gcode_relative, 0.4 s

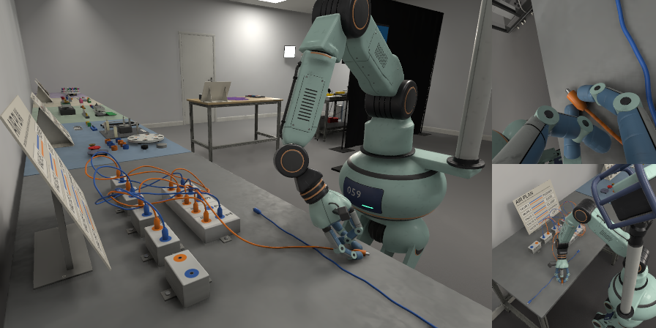R 346 200 15, -40 53 -75, 46 -59 -66, 22, tips 0 28 103, 14 5 145, -14 5 145. Base. Camera 876 538 390, -53 -80 -30, -84 55 1

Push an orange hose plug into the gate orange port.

G91 G1 X0.0 Y0.0 Z0.0 A0.0 B0.0 C0.0 S3.1
M100 (index) -22.4 -15.5 -15.4
M100 (middle) 24.2 -16.3 -16.3
